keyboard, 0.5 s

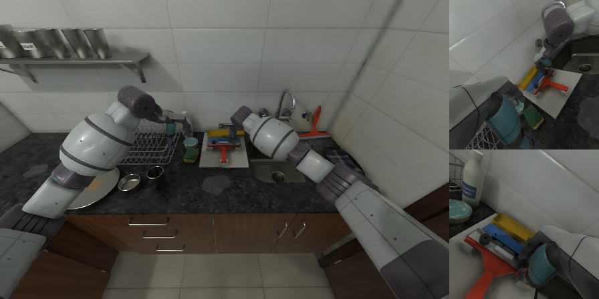R 54 569 709, 2 100 -1, -6 1 100, 17, tips 22 41 153, 34 79 154, 9 79 154. L -208 427 548, 0 100 0, -42 0 -91, 87, tips 22 -5 153, 30 -111 155, 6 -112 154. Base. Head 0 42. Camera 644, 0 67 74, 100 0 0

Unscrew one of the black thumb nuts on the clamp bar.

R> f1 q11 z2 thumb -1 -13 3 index 1 7 2 middle 0 7 2
